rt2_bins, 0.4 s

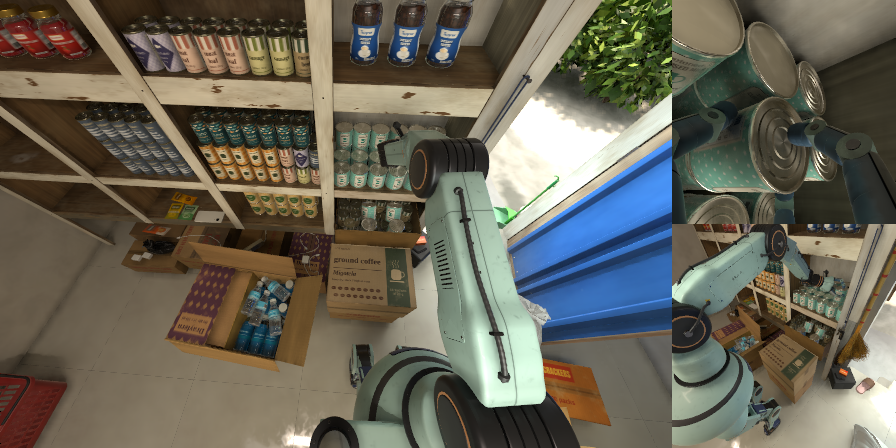R 790 -90 495, 69 -62 -37, -44 -77 46, 56, tips 0 -50 146, 10 6 146, -40 23 146. Base. Camera 40 213 1079, 52 2 -85, 4 -100 0

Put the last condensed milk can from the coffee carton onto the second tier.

0 128 127 128 128 128 128 101 128 110 129 150 141 130 111 139 130 128 128 128
